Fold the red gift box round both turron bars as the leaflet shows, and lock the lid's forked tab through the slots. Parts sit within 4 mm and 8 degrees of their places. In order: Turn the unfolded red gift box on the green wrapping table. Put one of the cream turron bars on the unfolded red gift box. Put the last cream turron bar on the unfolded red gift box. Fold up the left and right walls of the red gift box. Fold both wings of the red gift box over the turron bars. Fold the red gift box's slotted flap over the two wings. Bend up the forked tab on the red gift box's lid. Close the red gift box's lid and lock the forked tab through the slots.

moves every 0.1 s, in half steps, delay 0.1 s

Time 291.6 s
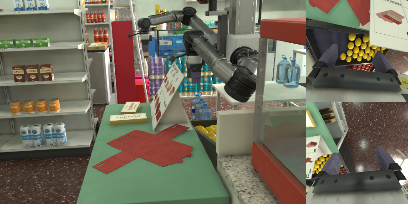C517 R485567750500600500493500600094e561513778 L543578572500600500492500600094e579569508

hold
R500494500 L500494500
R500482500e500482500 L500482500e500482500
R500464500e500464500 L500464500e500464500
R500450500e500452500 L500450500e498452499
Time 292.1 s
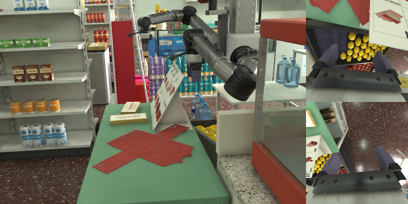C517 R485564750500600500493500600094e561512778 L544576572500600500492500600094e579568508

R500448500e501452498 L500448500e496452501
R500452500e501454498 L500452500e497454501
R500456500e500458500 L500456500e500458500
R500458500e499460502 L500458500e500458500
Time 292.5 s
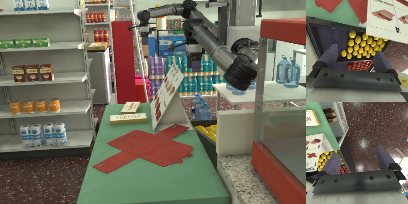C517 R485554750500600500493500600094e561502778 L544565572500600500492500600094e579558509

R500466500e499460502 L500466500e504460499
R500482500e497472501 L500482500e505472497
L500496500
hold
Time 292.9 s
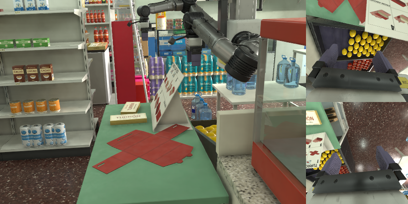C517 R484548750500600500492500600094e561494778 L543560572500600500492500600094e579551508

hold
hold
hold
B506500508
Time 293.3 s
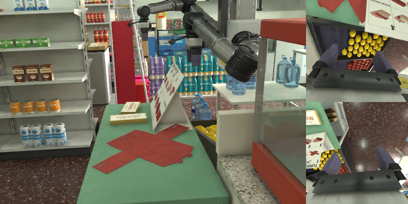C517 R485548750500600500493500600094e561494778 L543560572500600500492500600094e579551508

B518500524
B531499543
B540498555
B542497557
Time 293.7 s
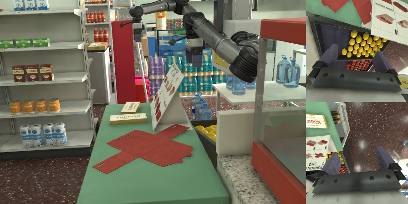C517 R469548738500600500484500599094e547494774 L542560565500600500484500599094e582551506

B537496550
B525496535
B511498515
hold
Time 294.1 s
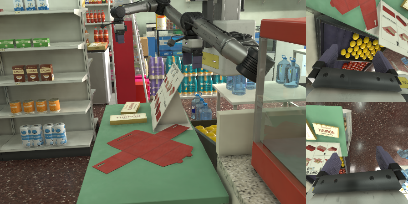C517 R445548718500600500472500596094e515494762 L540559556500600500472500596094e589551502

hold
hold
hold
hold
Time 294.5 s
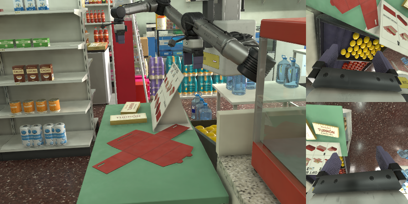C517 R446548719500600500472500596094e515494762 L541560557500600500472500596094e589551502

hold
hold
L496502501503500499500
L487504502505500497500
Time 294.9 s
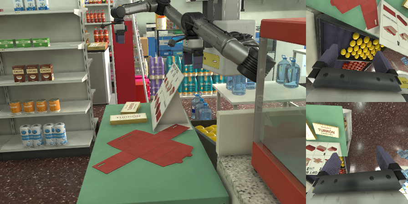C517 R446548719500600500472500596094e515494762 L540560557500600500472500596094e589551502

L473508506510498495500e487504500
L460514508515496494500e482502503
L445520507520496492500e478502503
L432528509524494491500e468502508
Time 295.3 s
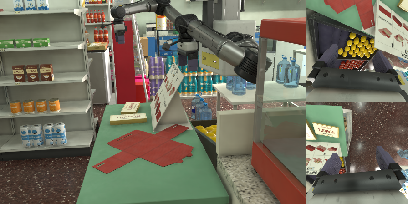C517 R446548719500600500472500596094e515494762 L534562558504600508470493595094e586551503

L422538508525490489500e463506509
L412548507525488489500e456508513
L403562502525484489500e456508513
L398574496522480490500e455508515
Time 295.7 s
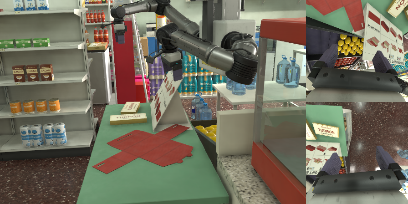C517 R446548719500600500472500596094e515494762 L517570559511596526463479590094e578552504

L397588487518478491500e455508517
L398598477513476494500e450500519
L400608465505474497500e451500520
L409612451498472499500e451500522
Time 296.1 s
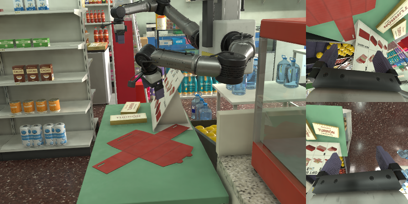C517 R446548719500600500472500596094e515494762 L496589556512591540447472580094e568553508

L417612437491472501500e457500522
L427608426486474504500e455500523
L439600415481478506500e462500521
L450586408477480507500e466498520
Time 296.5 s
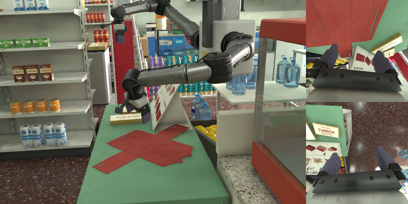C517 R446548719500600500472500596094e515494762 L480612543504593536434476571094e558554513

L458572404474482508500e466494520
L465556409474486508500e470492520
L471542415474490508500e475494517
L478528426477492507500e483498513
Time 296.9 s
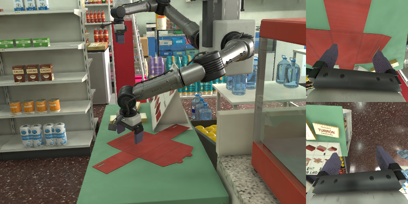C517 R446548719500600500472500596094e515494762 L472626524497598519427484566094e551553517

L484518440481494506500e486498510
L491510457486496504500e494498506
L495504477492498504500e495494503
L499502491e498500499
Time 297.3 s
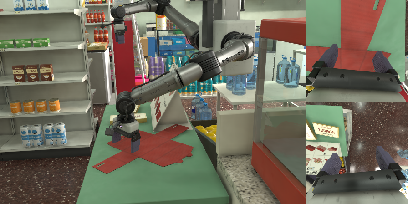C517 R446548719500600500472500596094e515494762 L469629512493599508425489565094e547553520

hold
hold
hold
L502518501
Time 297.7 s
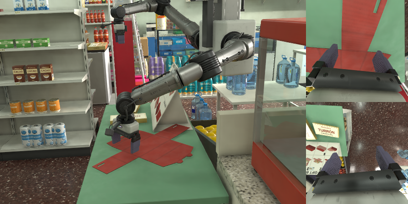C517 R446548719500600500472500596094e515494762 L469629512492599507425489565094e548553520

L503534499
L502542501
L500534500
L500528500498500499500
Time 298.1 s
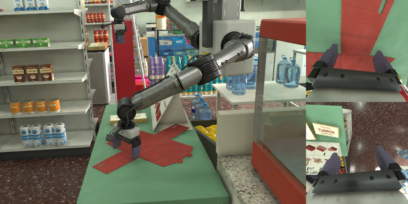C517 R446548719500600500472500596094e515494762 L469636512492599507425489565094e547556520

L500520500
L497512503
L495506503
L494506504500500500500
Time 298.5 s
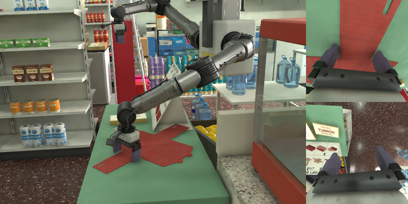C517 R446548719500600500472500596094e515494762 L469639512493600506424490565094e546559522

L491506508500500500500
L491506508499500497500
L491508508496502494500
L494508506494502494500
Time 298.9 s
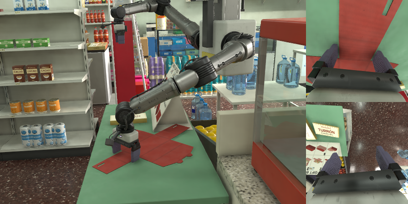C517 R446548718500600500472500596094e515494762 L468639512496600504424494564094e544559523

L496508507494502494492
L499506504497500497500
hold
L499504502500500500500
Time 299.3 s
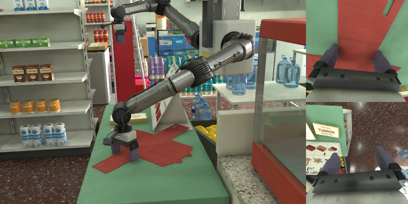C517 R446548719500600500472500596094e515494762 L468640513500600500424500565092e541560526

hold
L500504500500500500494
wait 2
L504502489
L507500473500496500500
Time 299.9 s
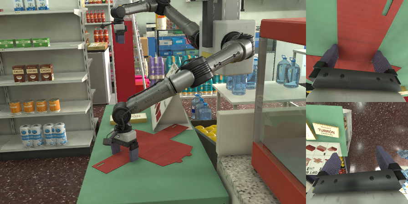C517 R446548719500600500472500596094e515494762 L468640513500600500424500565092e541560526

L514500452500492500500e503498497
L520498437500490500500e506502494
L529498423500488500500
L538500416500484500500
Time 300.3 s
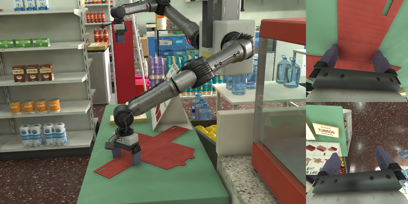C517 R446548719500600500472500596094e515494762 L471640503500600500421500561092e541560526

L543500413500478500500
L544500416498474499500
L547500421498470499500
L549500426500466500500
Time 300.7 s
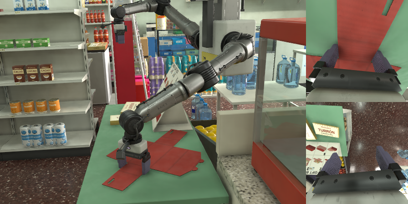C517 R446548719500600500472500596094e515494762 L480640485500600500412500547092e545564523

L549500434500464500500
L543502445500464500500
L537500457500466500500
L534500467500466500500
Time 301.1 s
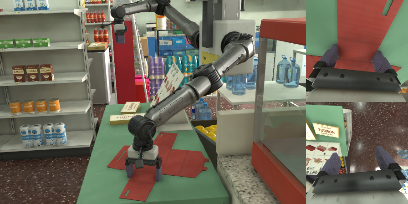C517 R446548719500600500472500596094e515494762 L489640472500600500403500523092e549566521

L531500476500464500500
L525500487500464500500e519484479
L513500504500466500500
L502500520500470500500
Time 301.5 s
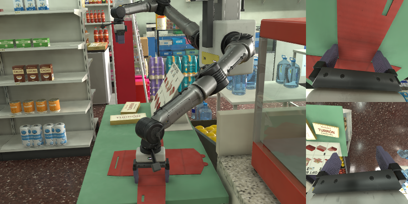C517 R446548719500600500472500596094e515494762 L495640468500600500400500498092e553565518

L491500535500480500500
L481498546500490500500
L475500563
L473500575
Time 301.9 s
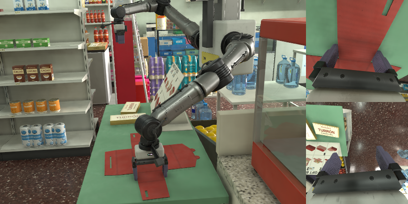C517 R446548719500600500472500596094e515494762 L493640476500600500401500485092e556561515

L478500586
L484500589e502474494
L490500583e497472497
L494500572e496480499
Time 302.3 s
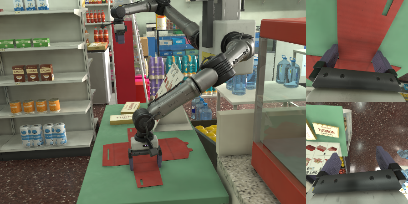C517 R446548719500600500472500596094e515494762 L489640493500600500401500485092e558556513

L498500552e501490498
L501500534
L501498517
hold
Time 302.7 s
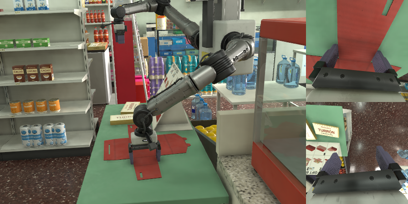C517 R446548719500600500472500596094e515494762 L488640503500600500401500485092e558553513

L500500500
hold
L500500500501500498514
L500500500
L499498502500500500500
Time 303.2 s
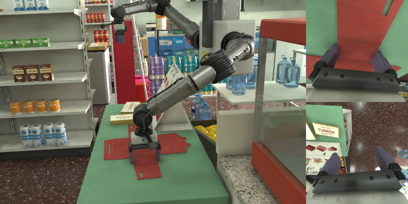C517 R446548719500600500472500596094e515494762 L488640504500600500401501485092e558553513

L499482504
L496464511500504500500
L488450538500514500500
L481444572500526500500
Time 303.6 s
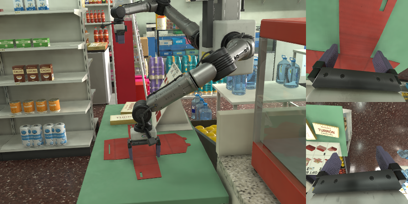C517 R446548719500600500472500596094e515494762 L488635505500600500401500487094e558551512

Re500500500 L474448599500536500500e482462511
L470458610500544500500e471468518
L469472616500550500500e458478526
L470486618501554498500e452488533
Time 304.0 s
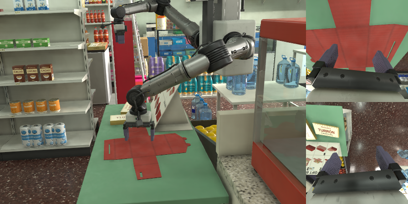C517 R446548719500600500472500596094e515494762 L482625526500600500401500514094e555544514

L470494623501558498500e445494539
L469498622500558500500e444502543
L469496620500558500500e440500550
L469496620502558501500e438500555
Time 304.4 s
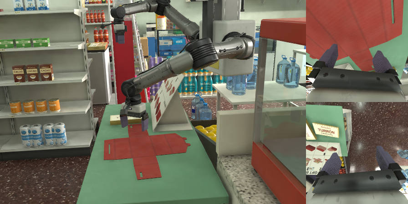C517 R446548719500600500472500596094e515494762 L475624551500600499415501553094e544542522

L469496620502558501500
L469498622500558500500
L469496622500558500500
L469498620500556500500e444508574
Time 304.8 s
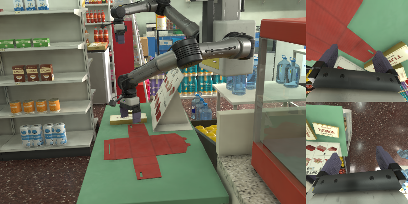C517 R446548719500600500472500596094e515494762 L469623576500600499444501583094e532543534

L472504617500550500500e447506579
L479512611500544500500e454516576
L486522603502534501500e463520570
L492530590502526501500
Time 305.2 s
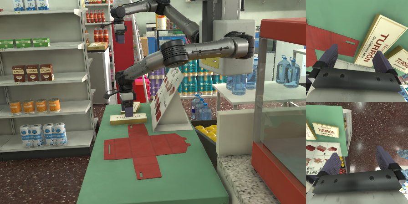C517 R446548719500600500472500596094e515494762 L463625600500600499476501597094e521545550

L495526568500516500500
L495520547500510500500
L499510523
L500504506
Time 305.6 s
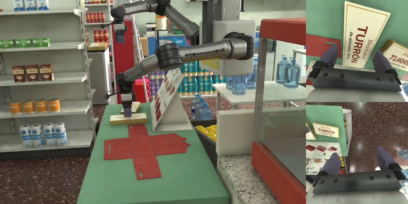C517 R446548719500600500472500596094e515494762 L462630613500600500487500599094e516550561

hold
hold
L501508498500502500500
L501518498
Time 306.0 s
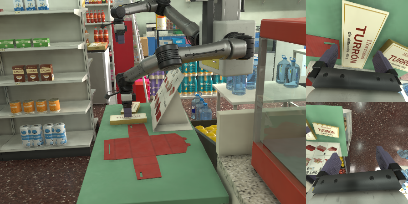C517 R446548719500600500472500596094e515494762 L462630613500600500487500599094e516550561

L501524498
L500522500
L500522500
L500522500
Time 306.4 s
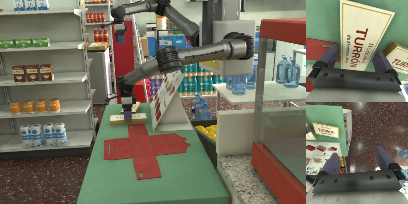C517 R446548719500600500472500596094e515494762 L462634613500600500488500599094e516553562

L500520500
L500518500
L500512500
hold
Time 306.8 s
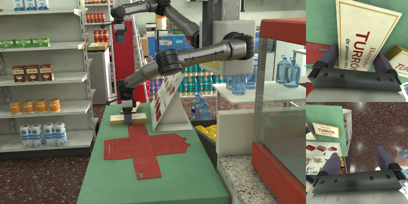C517 R446548719500600500472500596094e515494762 L462638613500600500488500599094e515556563

hold
L498498499500500500480
hold
L500500500
hold
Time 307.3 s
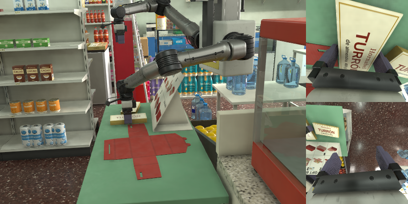C517 R446548719500600500472500596094e515494762 L462639613500600500488500599093e515556563

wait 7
L503502499
hold
hold
L503480499e499482497
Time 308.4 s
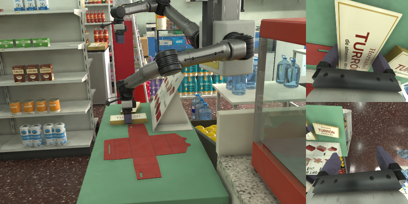C517 R446548719500600500472500596094e515494762 L462639613500600500488500599085e516556563

L502458494500498500500e502468488
L500436481499490502500e506454475
Re498500499 L501432465500480500500e512452462
L506448449500468500500e517460455
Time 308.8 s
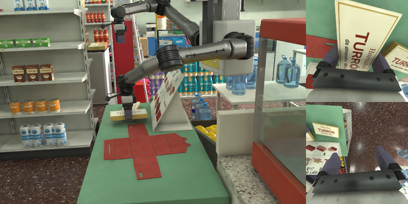C517 R446548719500600500472500596094e515494762 L463630610500600499483501599085e516551560

L510472436500458500500e523478449
L515490415500442500500e530482440
L518490394500428500500
L520492380500420500500
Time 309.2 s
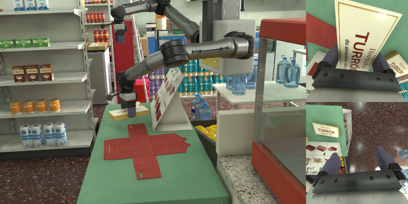C517 R446548719500600500472500596094e515494762 L465625595500600500450500587085e521545550

L525494378500420500500
L531496378500420500500e558486426
L536498375500420500500e563486428
L542502373500422500500e567490431
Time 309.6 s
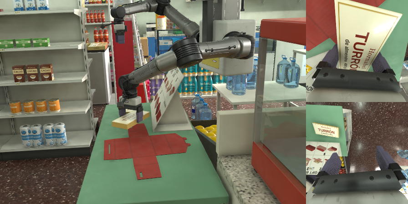C517 R446548719500600500472500596094e515494762 L471624570500600500410500545085e532542534

L545506376501426498500e567496438
L542512383501434498500e564504445
L536518396500448500500e554510457
L526522420500468500500e536512472
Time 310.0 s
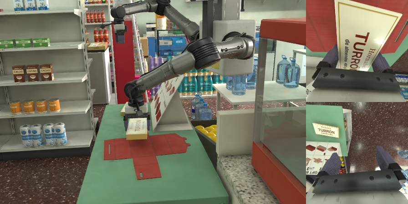C517 R446548719500600500472500596094e515494762 L480626545501600500400501495085e546542520

L515520448500486500500e520510485
L506512477498496499500
hold
hold
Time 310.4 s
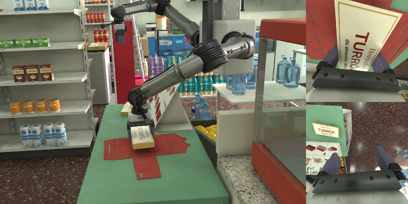C517 R446548719500600500472500596094e515494762 L483630536501600500401501485085e551544516

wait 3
L498496499
L496496499
hold
hold
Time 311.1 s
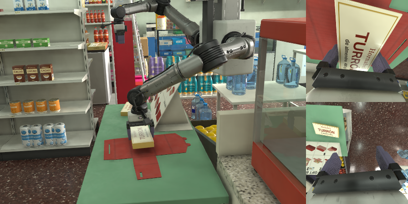C517 R446548719500600500472500596094e515494762 L483630536501600500401501485085e551544517

L500496500
hold
L500504500
L501520498
L501530498
L499530497
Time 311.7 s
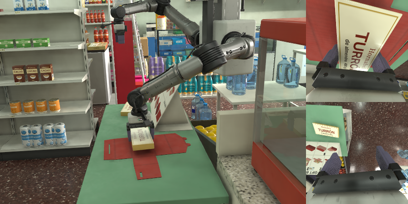C517 R446548719500600500472500596094e515494762 L483633535501600500401501485085e551545517

L498522499
L498514499
L500508500
L500504500
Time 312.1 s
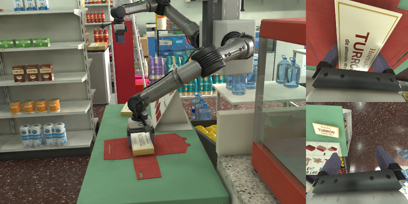C517 R446548719500600500472500596094e515494762 L483638535501600500401501485085e550548518

hold
hold
hold
L498502499500500500514
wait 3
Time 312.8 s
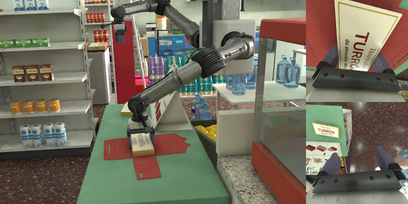C517 R446548719500600500472500596094e515494762 L483638535500600500401500485085e550549518

hold
hold
L500492506
L497478516
